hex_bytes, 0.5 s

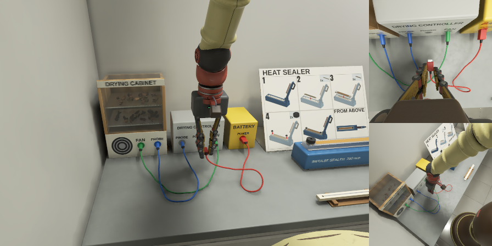R 65 375 599, -1 100 7, 99 0 13, 16. Base. Camera 461, 0 44 90, 100 0 0

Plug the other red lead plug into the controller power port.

A2B7D88FF800800800FFF800800800
